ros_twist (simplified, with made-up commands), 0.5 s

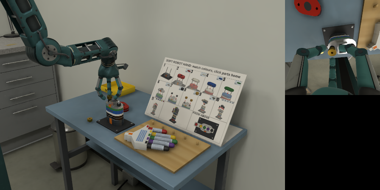R 486 -33 135, -1 1 -100, -76 -65 0, 41, tips 0 -29 153, 25 14 152, -25 14 153. Base. Camera -374 -760 590, 78 50 -38, 54 -84 -1

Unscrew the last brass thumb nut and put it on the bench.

twist: {linear: {x: 0.002, y: 0.000, z: 0.000}, angular: {x: 0.02, y: -0.01, z: -0.87}}
gripper: {position: 0.020}
thumb: {thumb_x: 0.000, thumb_y: 0.019, thumb_z: 0.001}
index: {index_x: -0.021, index_y: -0.013, index_z: 0.000}
middle: {middle_x: 0.014, middle_y: -0.009, middle_z: 0.001}
cmd_vel: {linear: {x: 0.000, y: 0.000}, angular: {z: 0.000}}
